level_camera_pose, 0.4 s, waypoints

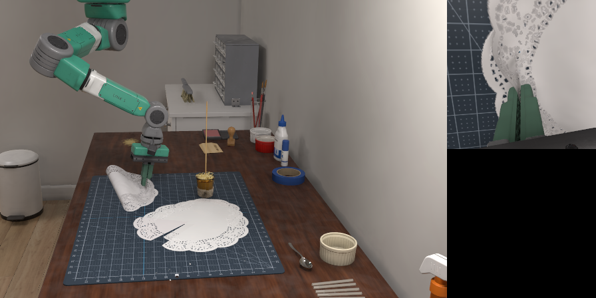R -236 635 1539, -16 99 -6, -91 -17 -38, 2. Camera 663, 1 32 95, 100 -2 0
R441659635484599494409483462002

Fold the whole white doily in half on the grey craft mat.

R442660635503600502407503462014
